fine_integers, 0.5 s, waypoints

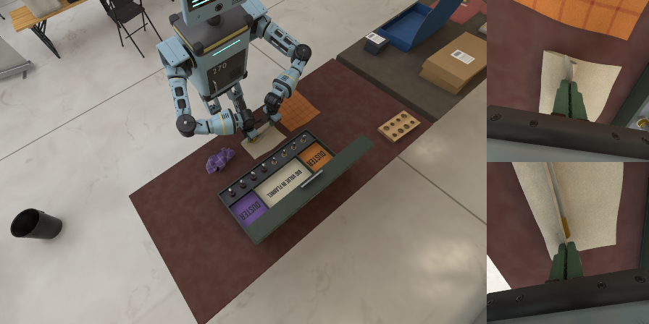R 432 -117 868, 0 0 -100, 100 1 0, 2. L 430 52 869, 0 -1 -100, 100 1 0, 2. Base. Camera 1061 -513 2036, -41 21 -89, 60 80 -9
43157,-11661,86794,-22080,-22275,0,202,43013,5239,86915,22123,22254,-79,200,0,0,0

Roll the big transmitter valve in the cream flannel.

43287,-11658,86733,-22093,-22287,-5,1702,43169,5215,86852,22132,22270,65,1700,-10,-16,-1
